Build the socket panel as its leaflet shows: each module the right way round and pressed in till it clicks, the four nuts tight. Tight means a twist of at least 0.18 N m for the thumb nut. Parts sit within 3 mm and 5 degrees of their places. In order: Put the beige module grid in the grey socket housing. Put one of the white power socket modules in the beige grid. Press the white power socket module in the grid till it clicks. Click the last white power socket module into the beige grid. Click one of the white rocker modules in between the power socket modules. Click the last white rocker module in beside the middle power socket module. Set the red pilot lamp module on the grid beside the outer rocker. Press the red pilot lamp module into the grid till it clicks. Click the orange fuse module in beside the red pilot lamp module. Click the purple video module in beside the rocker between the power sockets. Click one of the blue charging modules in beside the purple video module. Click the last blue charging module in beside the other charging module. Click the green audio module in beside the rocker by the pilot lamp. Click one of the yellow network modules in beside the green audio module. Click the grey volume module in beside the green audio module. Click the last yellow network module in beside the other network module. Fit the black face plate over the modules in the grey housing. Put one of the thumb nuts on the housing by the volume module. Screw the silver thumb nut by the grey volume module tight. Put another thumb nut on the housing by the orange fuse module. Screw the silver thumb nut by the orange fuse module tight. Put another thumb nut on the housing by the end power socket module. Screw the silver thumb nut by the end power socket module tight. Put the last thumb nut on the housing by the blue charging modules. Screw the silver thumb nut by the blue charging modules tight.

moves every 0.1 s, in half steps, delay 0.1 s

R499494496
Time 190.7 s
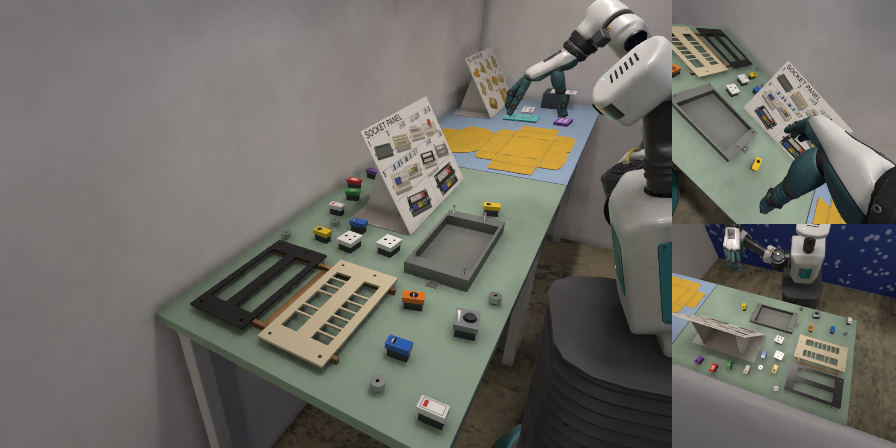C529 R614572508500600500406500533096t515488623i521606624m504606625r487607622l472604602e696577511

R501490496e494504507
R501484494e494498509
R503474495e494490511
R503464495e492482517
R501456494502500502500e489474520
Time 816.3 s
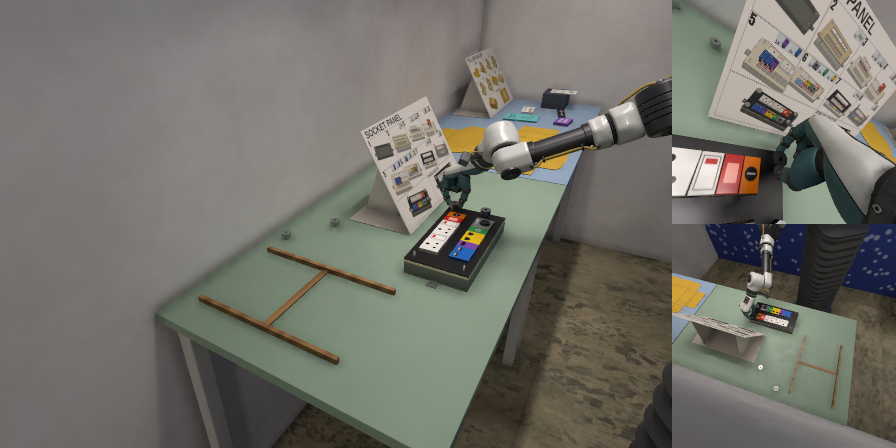C529 R572634515500600500443500582006t513531624i520561625m507545569r490542562l479541556e655559458

hold
Rt503498499i498502500
Rt501495499i499505500
Ri500505500
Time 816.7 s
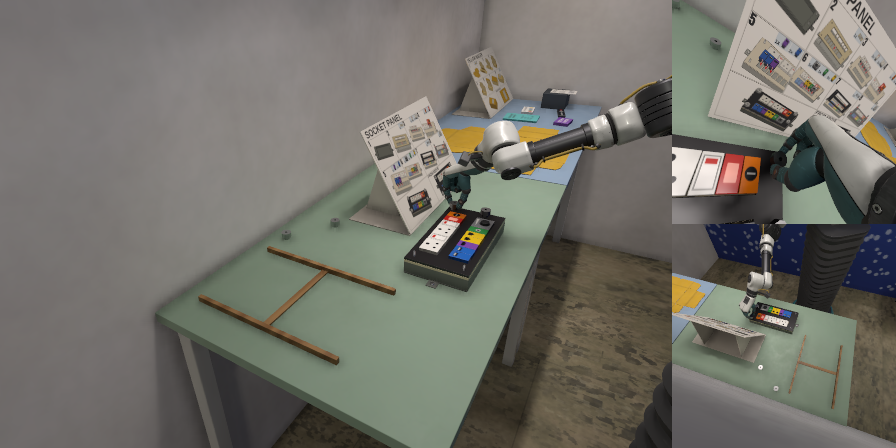C529 R572634515500600500443500582010t518529624i515563625m507545569r490542562l479541556e655559458

Rt495497500i504503500
Rt489500500i510500500
Rt485504500i513496500
Rt488506500i512495500
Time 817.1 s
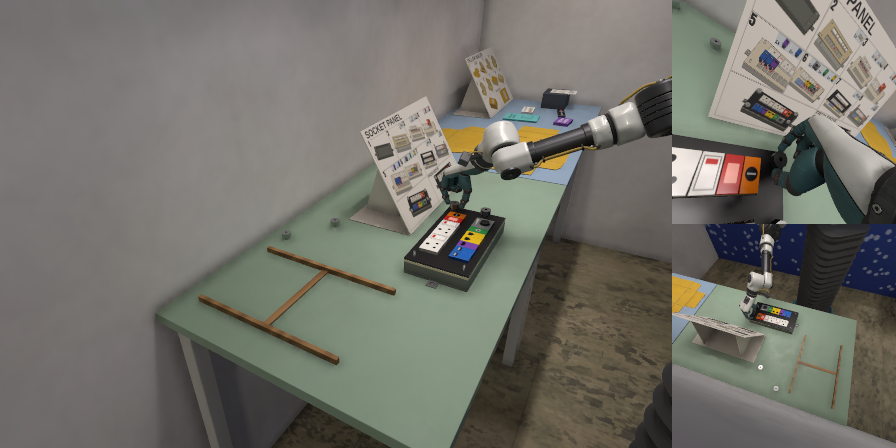C529 R572634515500600500443500582014t511526624i522566625m507545569r490542562l479541556e655559458

Rt496509500i504492499
Rt505513499i497488497
Rt511516497i493485495
Rt513511498i493487496
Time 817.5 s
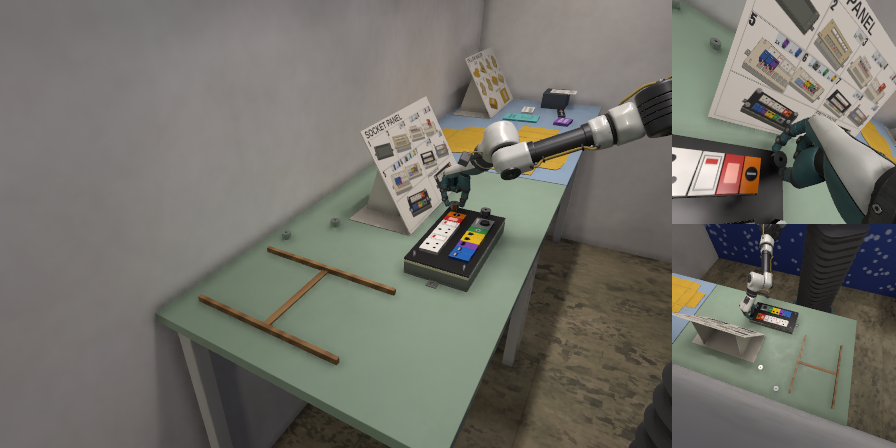C529 R572634515500600500443500582003t504534624i529559625m507545569r490542562l479541556e655559458

hold
Rt513511497
Ri494487495
Rt513513496i494487494
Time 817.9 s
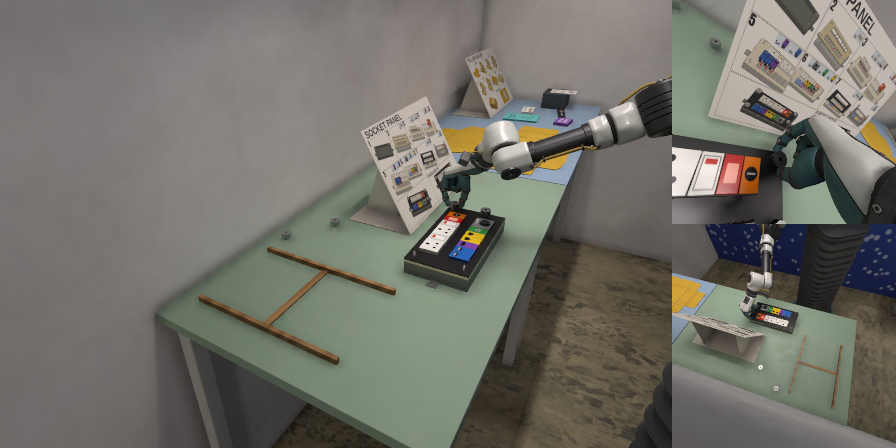C529 R572634515499600500443499582005t507532624i527560626m507545569r490542562l479541556e655559458

Rt513514495i493486494
Rt513516495
Ri496485494
Rt510518494
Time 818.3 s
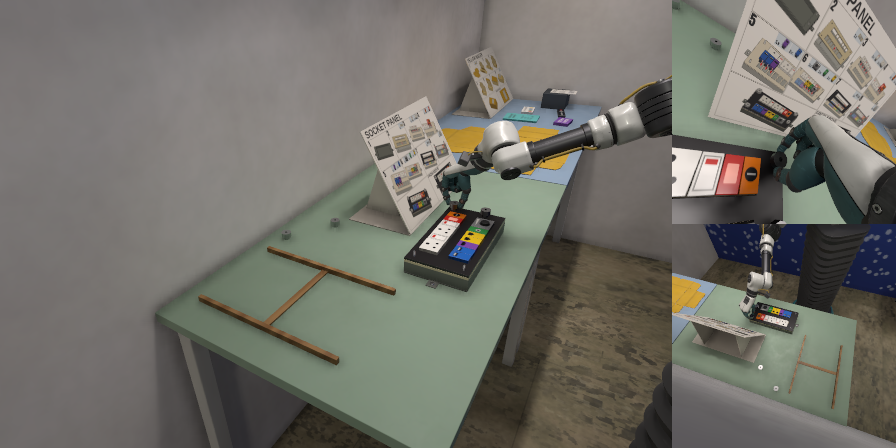C529 R572634515499600500443499582010t512529625i519563625m507545569r490542562l479541556e655559458

Rt505501499i497500499
Rt504498499i498502500
Rt503497500i498504500
Rt499498500i502503500
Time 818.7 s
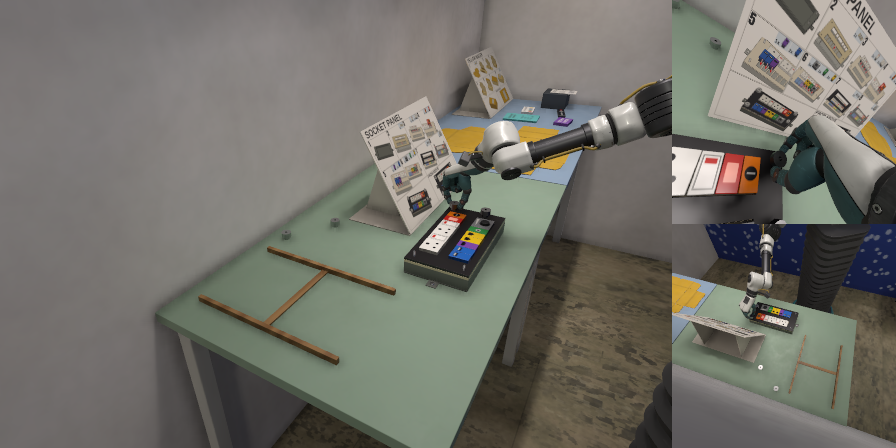C529 R573634515499600500443500582013t517527624i515565625m507545569r490542562l479541556e655559458

Rt492500500i507501500
Rt487503500i513497500
Rt487506500i513494500
Rt492507499i507493499
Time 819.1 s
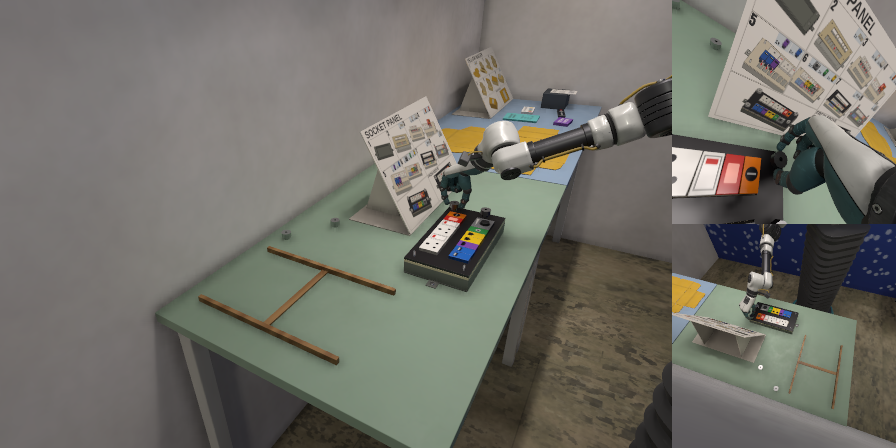C529 R572634515500600500443500582013t508527624i525566625m507545569r490542562l479541556e655559458

Rt501511499i499490498
Rt509514498i494486496
Rt511515497i493485495
Rt513511498i494488496
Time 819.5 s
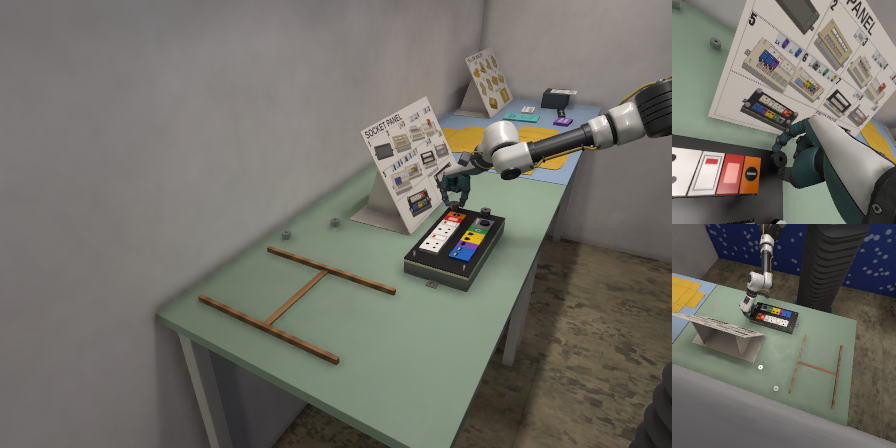C529 R572634515500600500443500582003t504534624i528559625m507545569r490542562l479541556e655559458

Ri494488496
Rt513512497i494487495
Rt513513496i494487495
Ri493487494
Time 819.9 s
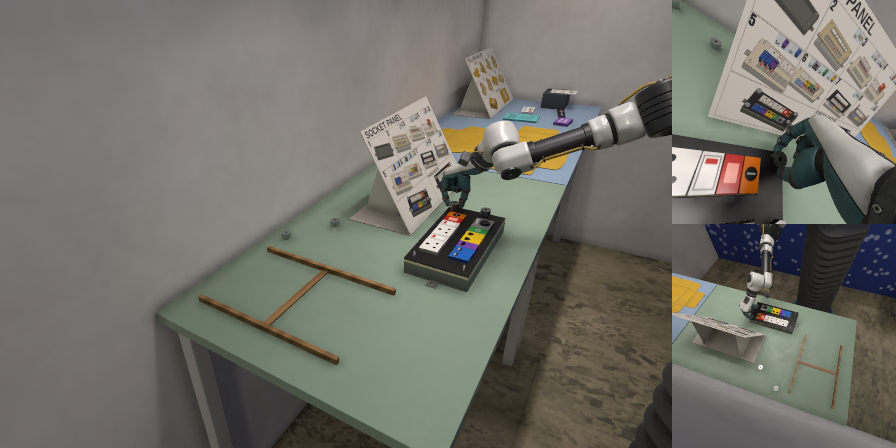C529 R572634515499600500443500582005t506532624i526560625m507545569r490542562l479541556e655559458

Rt514514495i494486494
R500498498500500500500t514516495i495485494
Ri497485495
hold
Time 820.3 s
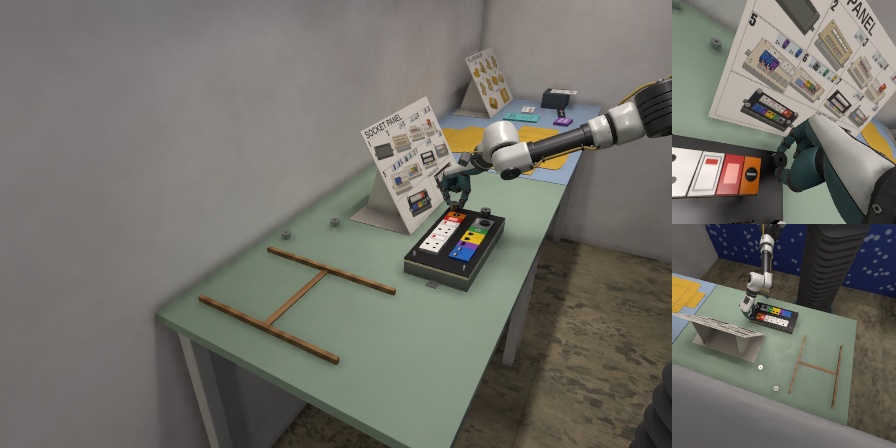C529 R572634515499600500442500582008t510530624i519562625m507545569r490542562l479541556e655559458

Rt508499500i498502500
Rt507496500i498505500
Rt505496500i500505500
Rt496498499i505502499
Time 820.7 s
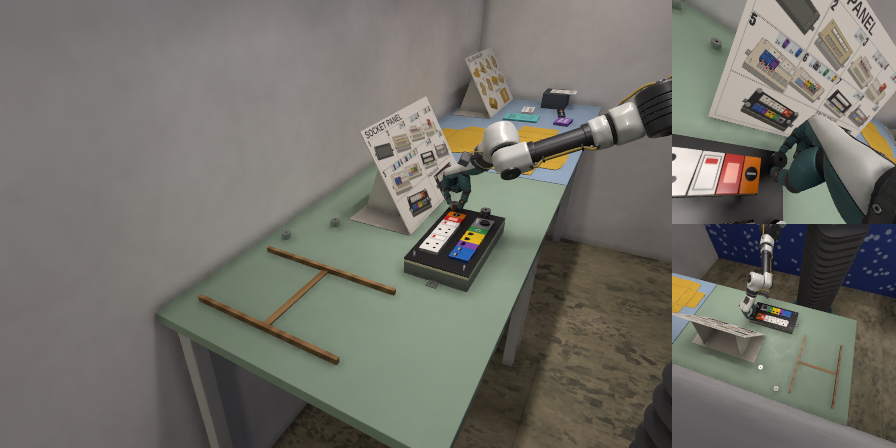C529 R572634515499600500442500582013t517527625i515566625m507545569r490542562l479541556e655559458

Rt489502500i511499500
Rt486505500i513495500
Rt490507500i510494500
Rt498509499i503491499
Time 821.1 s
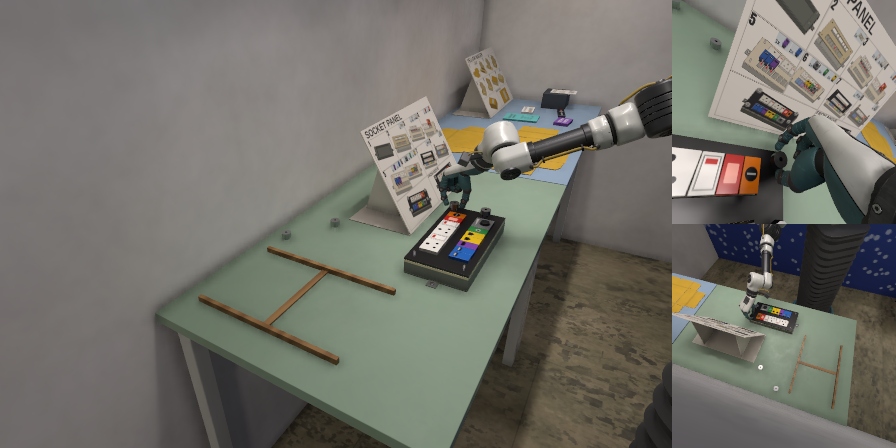C529 R572634515499600500443500582011t505529625i528564625m507545569r490542562l479541556e655559458

Rt506513498i495487497
Rt510515497i492485495
Rt512511498i493488496
Rt513511498i495489496
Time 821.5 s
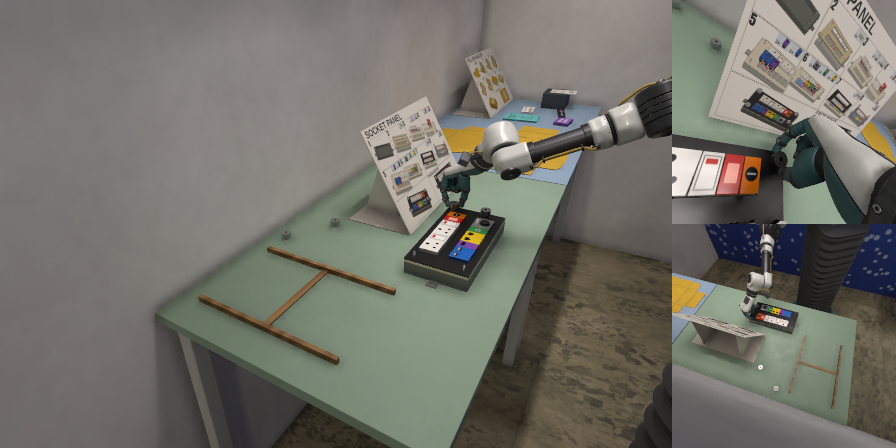C529 R572634515499600500443500582003t504534624i527558625m507545569r490542562l479541556e655559458

Ri495489495
Rt514512497i495488495
Rt514513496i493488495
Rt515513495
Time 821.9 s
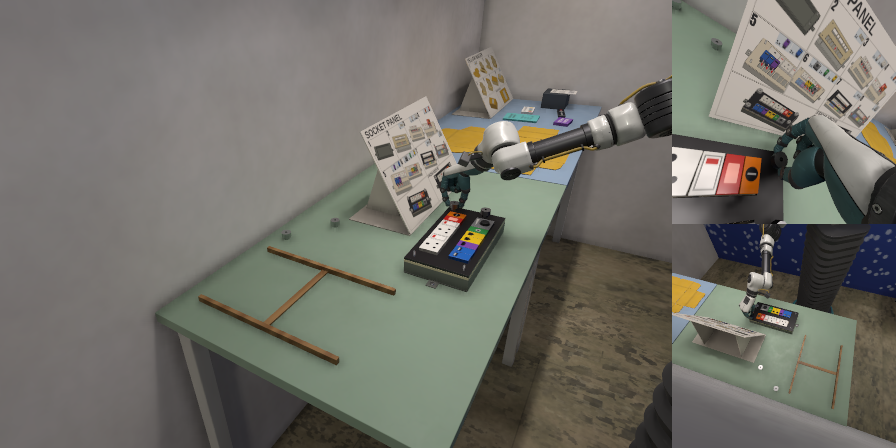C529 R572634515499600500442500582004t505533624i525559625m507545569r490542562l479541556e655559458

Rt515514495i494487495
Rt515516495
Rt515517495i497486495
Rt511515496i498488495
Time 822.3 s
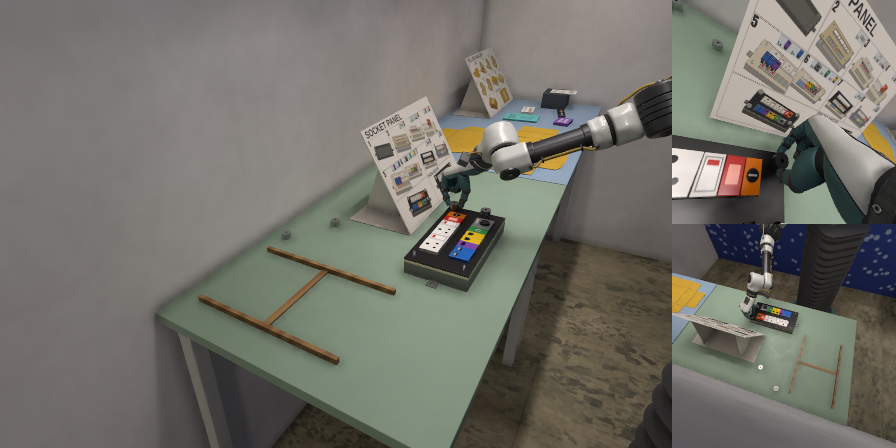C529 R572634515499600500442499581008t506530624i519561625m507545569r490542562l479541556e655559457

Rt511506499i498496498
Rt512498500i498504499
Rt512496500i498506500
hold
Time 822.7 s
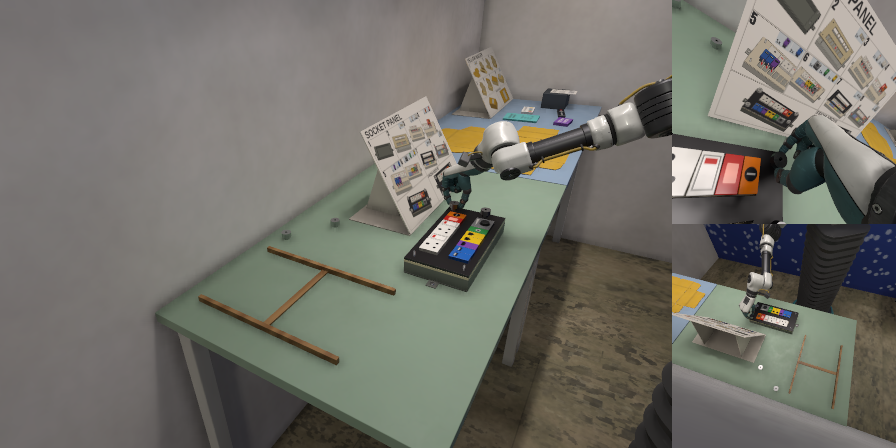C529 R573634515500600500442500582011t513528624i516564625m507545569r490542562l479541556e655559458

hold
hold
hold
Rt499500500m500500501r500500501l500500501
